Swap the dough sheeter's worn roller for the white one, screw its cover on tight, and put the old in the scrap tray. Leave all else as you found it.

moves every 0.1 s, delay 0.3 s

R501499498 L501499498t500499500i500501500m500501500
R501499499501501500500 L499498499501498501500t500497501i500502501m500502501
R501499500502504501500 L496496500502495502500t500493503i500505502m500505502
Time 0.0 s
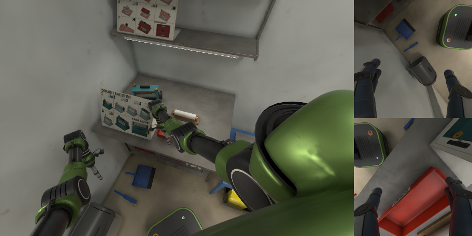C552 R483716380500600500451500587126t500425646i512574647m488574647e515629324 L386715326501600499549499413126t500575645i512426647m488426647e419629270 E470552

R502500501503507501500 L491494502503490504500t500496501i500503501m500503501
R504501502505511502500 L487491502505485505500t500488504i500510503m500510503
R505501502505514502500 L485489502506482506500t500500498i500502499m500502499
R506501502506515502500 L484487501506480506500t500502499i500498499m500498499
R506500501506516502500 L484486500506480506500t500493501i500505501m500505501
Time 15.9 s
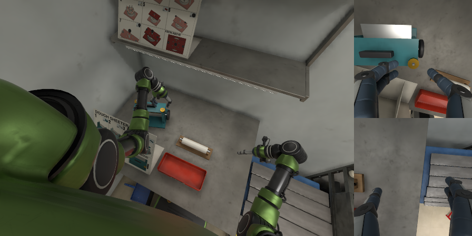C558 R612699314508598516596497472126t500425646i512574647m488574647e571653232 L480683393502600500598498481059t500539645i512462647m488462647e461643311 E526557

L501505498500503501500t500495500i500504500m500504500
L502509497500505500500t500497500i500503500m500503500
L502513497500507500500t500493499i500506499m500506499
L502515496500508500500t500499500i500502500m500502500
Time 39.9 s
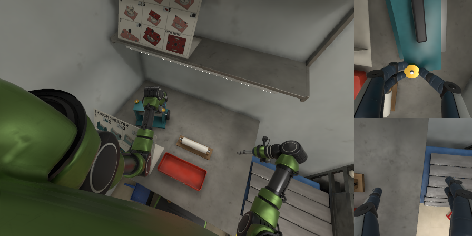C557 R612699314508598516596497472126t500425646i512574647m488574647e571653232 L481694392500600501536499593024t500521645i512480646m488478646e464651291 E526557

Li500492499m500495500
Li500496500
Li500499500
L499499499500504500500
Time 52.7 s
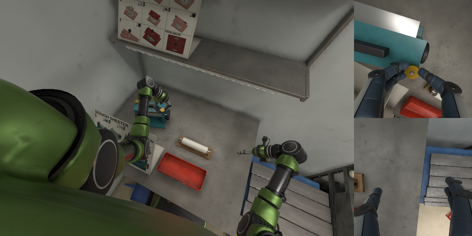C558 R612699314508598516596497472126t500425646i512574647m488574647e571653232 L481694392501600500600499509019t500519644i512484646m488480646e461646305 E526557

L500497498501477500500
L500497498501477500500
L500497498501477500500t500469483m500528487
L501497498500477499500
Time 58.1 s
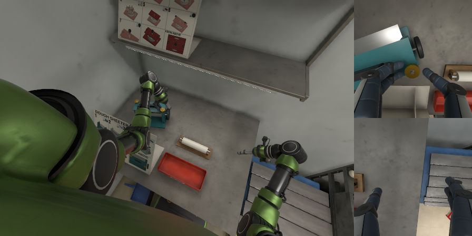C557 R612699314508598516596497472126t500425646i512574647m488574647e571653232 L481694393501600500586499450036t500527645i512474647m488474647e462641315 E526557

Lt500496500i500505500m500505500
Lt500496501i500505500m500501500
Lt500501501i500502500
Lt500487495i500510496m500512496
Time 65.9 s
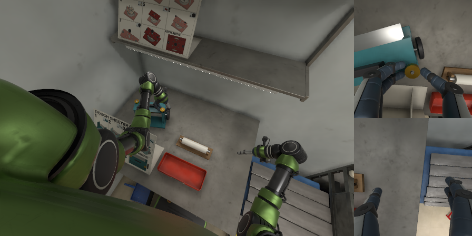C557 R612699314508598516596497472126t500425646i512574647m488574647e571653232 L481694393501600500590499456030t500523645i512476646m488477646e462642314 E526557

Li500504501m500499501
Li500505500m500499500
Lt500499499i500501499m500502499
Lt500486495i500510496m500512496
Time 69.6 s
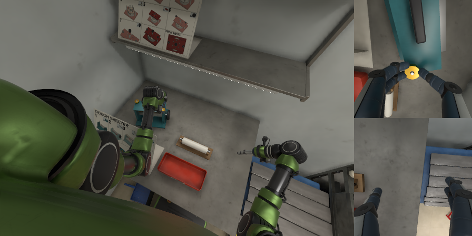C558 R612699314508598516596497472126t500425646i512574647m488574647e572653232 L481694392500600500537500593019t500519643i512484646m488481646e464651291 E526557

hold
Lt500484494i500513495m500517494
Lt500501500i500501500m500501500
Lt500501500i500499500m500499500
Lt500502500i500498500m500498500
L502497499t500503499i500497499m500497499
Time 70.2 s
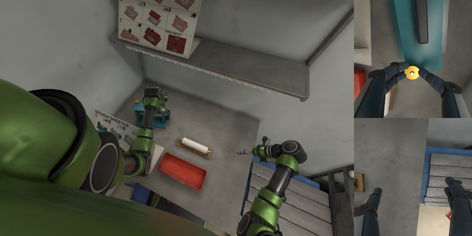C557 R612699314508598516596497472126t500425646i512574647m488574647e572653232 L481694392500600501533499594020t500520644i512484646m488480646e464651291 E526557

Lt500508500i500491499m500492499
Lt500509501i500489499
Lt500506501m500495500
Lt500502501i500496500
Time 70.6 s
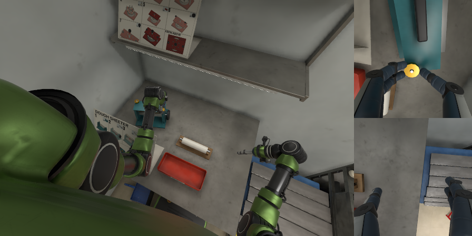C557 R612699314507598516596497472126t500425646i512574647m488574647e571653233 L481693392500600501533499594030t500524644i512478646m488476646e464651291 E526557

Lt500501501i500500501
L500499499500504500500
L500500498500511500500
L500500498500521500500
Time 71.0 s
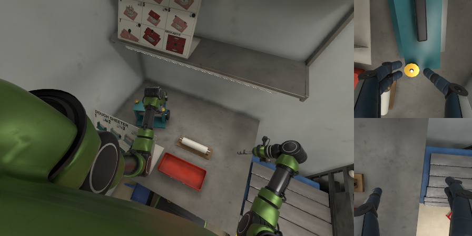C557 R612699314508598516596497472126t500425646i512574647m488574647e571653232 L481693392500600501533499594043t500530645i512470646m488471646e464651291 E526557

L500500498500530500500
L500500499500537500500
L499499500500540500500
L500499500500541499500
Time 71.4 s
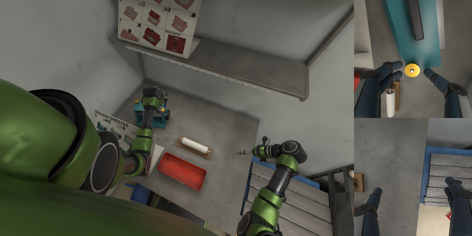C557 R612699314507598516596497472126t500425646i512574647m488574647e571653232 L481693392500600501551499586043t500531645i512471647m488471646e463651292 E526557

L499499500500540499500
L500499499500540499500
L500499499500540500500
L500499499500540500500
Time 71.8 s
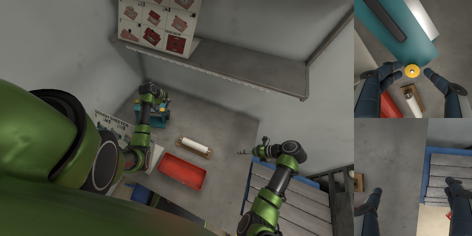C557 R612699314508598516596497472126t500425646i512574647m488574647e571653232 L481693392501600501585499553043t500531645i512471647m488471646e462649298 E526557

L500499499500540500500
L500499499500540500500
L500499499500541500500
L500499499500537500500
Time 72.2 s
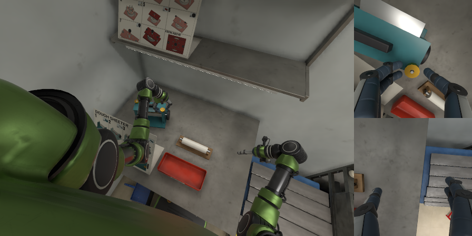C557 R612699314508598516596497472126t500425646i512574647m488574647e571653232 L481693392501600501600499509043t500531645i512471647m488471646e461646305 E526557

L500500498499531500500
L500500498499521500500
hold
hold
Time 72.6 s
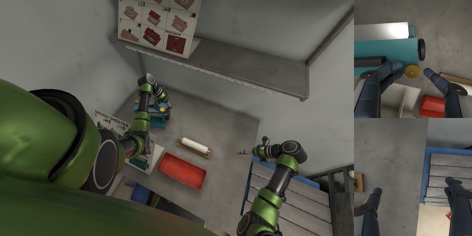C557 R612699314508598516596497472126t500425646i512574647m488574647e571653232 L481694393501600501594499465043t500531645i512471647m488471646e462643312 E526557

L500499499500501500500
Lt500495500i500505500m500504501
hold
Lt500495500i500505500m500504500
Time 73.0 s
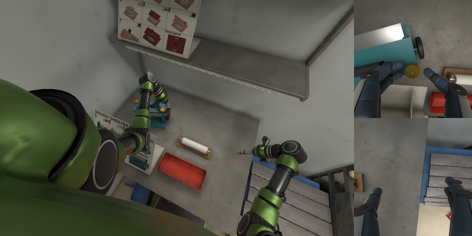C557 R612699314508598516596497472126t500425646i512574647m488574647e571653232 L481694393501600500590499456043t500531645i512471647m488471646e462642314 E526557

Lt500495500i500505500m500505500
Lt500495500i500505500m500506500
Lt500495500i500505500
Lt500498500i500505500m500505500
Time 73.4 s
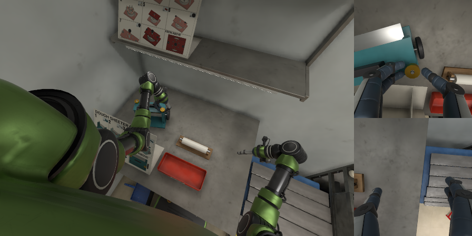C557 R612699314508598516596497472126t500425646i512574647m488574647e571653232 L481694393501600500590499456033t500526645i512476647m488475647e462642314 E526557

Lt500501500i500505500m500506500
Lt500499500i500501500m500502500
Lt500484494i500510496m500511496
Lt500471486i500520491m500521491
Lt500463479i500527487m500528486
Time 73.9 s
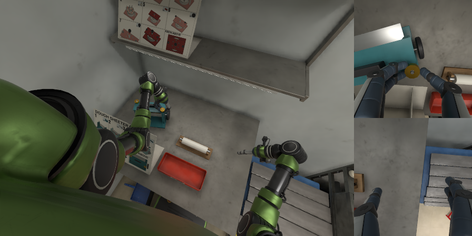C557 R612699314508598516596497472126t500425646i512574647m488574647e571653232 L481694393501600500590499456025t500523646i512481647m488480647e462642314 E526557

L500499498500498500500t500465480m500528486
L500498498500493500500m500529486
L499498498500487500500t500467482
L499498498500482500500
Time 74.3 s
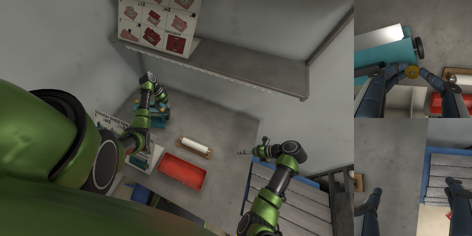C558 R612699314507598516596497472126t500425646i512574647m488574647e571653232 L481694393501600500590499456020t500519644i512483646m488481647e462642313 E526557

L499498498500479499500
L500497498500477499500
L500497498500476499500
L500497498500476500500
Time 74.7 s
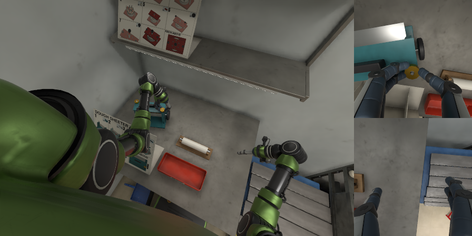C558 R612699314508598516596497472126t500425646i512574647m488574647e571653232 L481694392500600500595500470019t500519644i512484646m488481647e462643311 E526557

L500497498500476500500
L500497497500476500500
L500497497501476500500
L500497498501476499500
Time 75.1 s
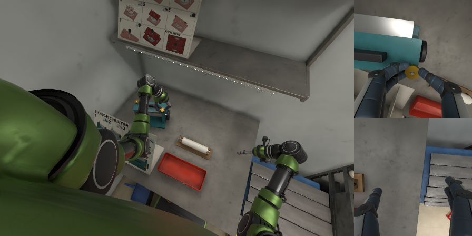C558 R612699314508598516596497472126t500425646i512574647m488574647e571653232 L481694392501600500600499497019t500519644i512484646m488481647e462646306 E526557

L500497498501476499500
L500497498500476499500
L501497498500476500500m500530485
L501497498500476500500
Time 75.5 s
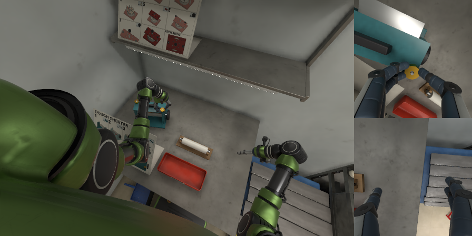C558 R612699314508598516596497472126t500425646i512574647m488574647e571653232 L481694392501600500598499521019t500519644i512484646m488481647e462647302 E526557

L501496498501476500500
L501496498501476500500
L501496498501476500500
L502496498501476500500
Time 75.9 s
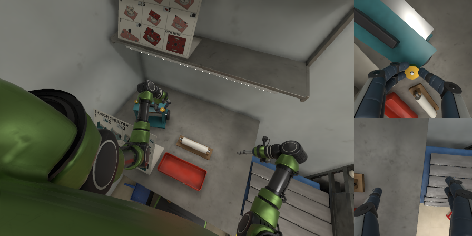C558 R612699314508598516596497472126t500425646i512574647m488574647e571653232 L481694392501600500587499550019t500519644i512484646m488481647e462649298 E526557

L502496498501476499500
L502496498501476499500
L502496498500476499500
L502496498500476500500
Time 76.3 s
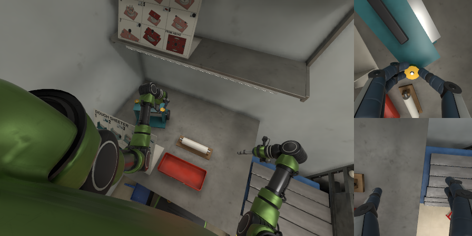C558 R612699314508598516596497472126t500425646i512574647m488574647e571653232 L481694392500600500572500570019t500519644i512484646m488481647e463650295 E526557

L502496498501478500500
L503496499501481500500
L503496499501486500500t500468483m500531484
hold
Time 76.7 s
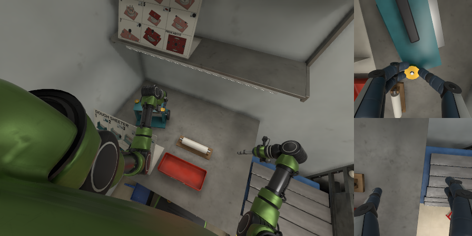C558 R612699314508598516596497472126t500425646i512574647m488574647e572653232 L481694392501600500550500587019t500519644i512484646m488481647e463651292 E526557

L503496499
hold
hold
Lt500483493i500513495m500517494
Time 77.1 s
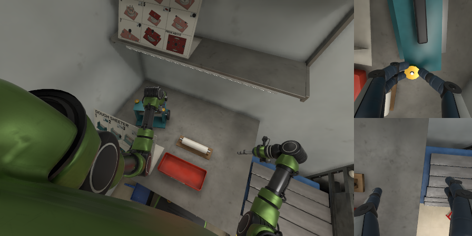C557 R612699314508598516596497472126t500425646i512574647m488574647e572653232 L481694392500600501533500594019t500519644i512484646m488481647e464651291 E526557

Lt500501500i500501500m500501500
Lt500501500i500499500m500499500
Lt500502500i500498500m500498500
Lt500503500i500497500m500497500
Lt500508500i500491499m500492499
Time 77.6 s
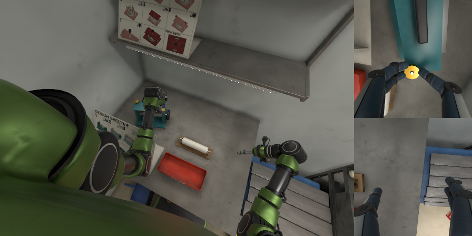C557 R612699314508598516596497472126t500425646i512574647m488574647e572653232 L481694392500600501533499594022t500520644i512482646m488479647e464651291 E526557

Lt500509501i500490499m500493499
Lt500505501i500491500m500495500
L499499499t500502501i500497500m500499500
hold
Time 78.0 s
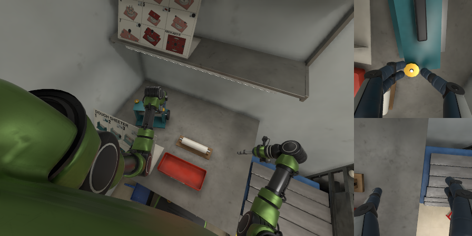C557 R612699314507598516596497472126t500425646i512574647m488574647e571653233 L482693392500600501533499594037t500528644i512474646m488472647e464651292 E526557

L499499498500504500500i500501500
L500500498500511500500
L500501498500521500500
L500500499500531500500
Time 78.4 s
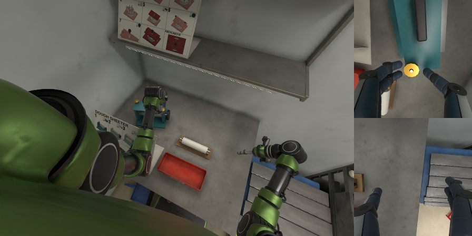C557 R612699314508598516596497472126t500425646i512574647m488574647e571653232 L482693392500600501534499594042t500530645i512470646m488471647e464651292 E526557

L500500499500537500500
L499499499500540500500
L500499499500541499500
L499499499500541499500
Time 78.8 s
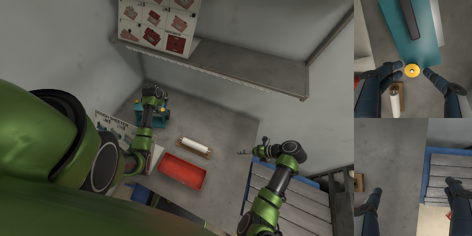C557 R612699314507598516596497472126t500425646i512574647m488574647e571653233 L481693392500600501556499583041t500530645i512471646m488471647e463651293 E526557

L500499500500541499500
L499499499500541500500
L500499499500541500500
L500499499500541500500
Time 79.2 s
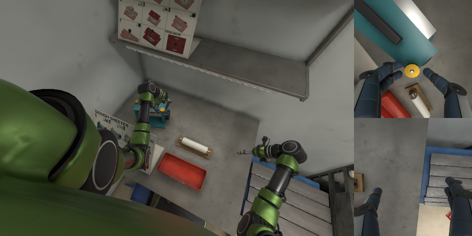C557 R612699314508598516596497472126t500425646i512574647m488574647e571653232 L481693392501600501591499542041t500530645i512471646m488471647e462649299 E526557

L500499499500541500500
L500498499500541500500
L500499499499537500500
L500500499499530500500
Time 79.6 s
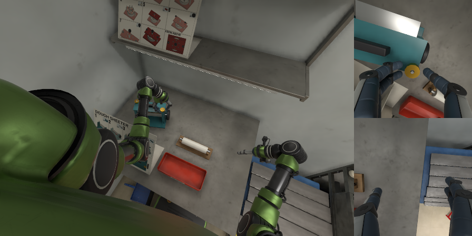C557 R612699314508598516596497472126t500425646i512574647m488574647e571653232 L481694392501600501600499495041t500530645i512471646m488471647e461645307 E526557

L500501498499521500500
hold
hold
L500498499500501500500
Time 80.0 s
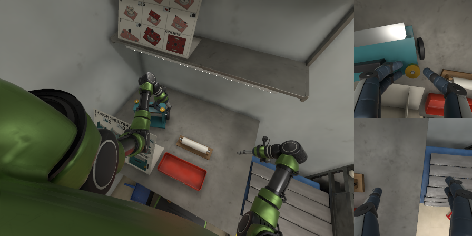C557 R612699314508598516596497472126t500425646i512574647m488574647e571653232 L481694393501600500591499458041t500530645i512471646m488471647e462642313 E526557

hold
hold
Lt500496500i500503500m500504500
Lt500495500i500504500m500505500
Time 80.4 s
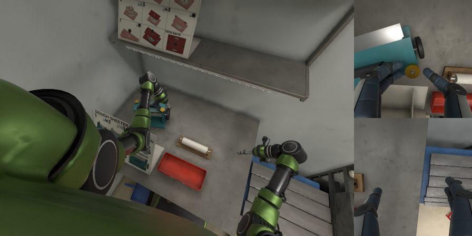C557 R612699314508598516596497472126t500425646i512574647m488574647e571653232 L481694393501600500589499454041t500530645i512471646m488471647e462642314 E526557

Lt500495500i500504500m500505500
Lt500495500i500504500m500505500
Lt500495500i500504500m500505500
Lt500495500i500504500m500505500
Lt500501500i500504500m500505500
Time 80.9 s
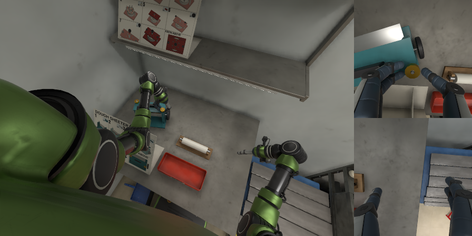C557 R612699314508598516596497472126t500425646i512574647m488574647e571653232 L481694393501600500589499454033t500525645i512474646m488475647e462642314 E526557

Lt500501500i500504501m500501500
Li500504501
Li500504501
Li500506500
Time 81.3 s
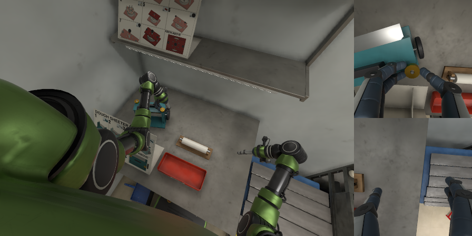C557 R612699314508598516596497472126t500425646i512574647m488574647e571653232 L481694393501600500589499454027t500523646i512480646m488480647e462642314 E526557

Lt500492498i500506498m500506498
Lt500480492i500515494m500516495
Lt500469485i500523489m500524490
L500499498500499500500t500468482i500526487m500526488
L500499498500495500500t500468483i500526487m500527488
L500498498500490500500t500467482i500527487m500529487
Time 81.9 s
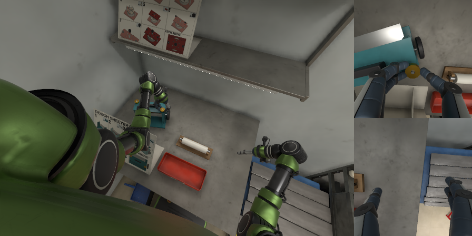C557 R612699314508598516596497472126t500425646i512574647m488574647e571653232 L481694393501600500589499454023t500522645i512483647m488481646e462642314 E526557

L499498498500485500500i500527486m500530486
L499498498500480499500i500527487
L500498498500477499500
L500498498500476499500
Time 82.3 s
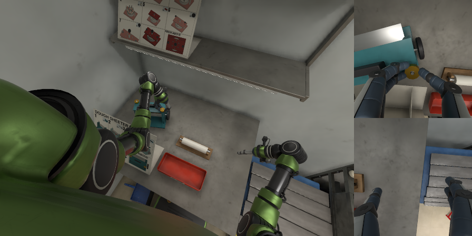C558 R612699314508598516596497472126t500425646i512574647m488574647e571653232 L481694393500600500592499461019t500519644i512485646m488481646e462642312 E526557

L500498497500476500500
L500497497501476500500
L500497497501476500500
L500497497500476499500
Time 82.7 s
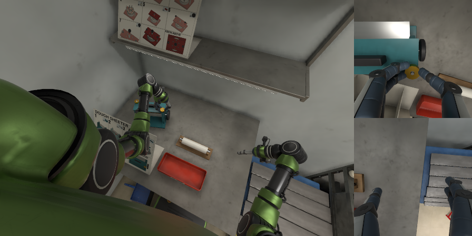C558 R612699314508598516596497472126t500425646i512574647m488574647e571653232 L481694393501600500599499485019t500519644i512485646m488481646e462645308 E526557

L501497497500475499500
L501497497500475499500
L501497497501475500500
L501497497501476500500
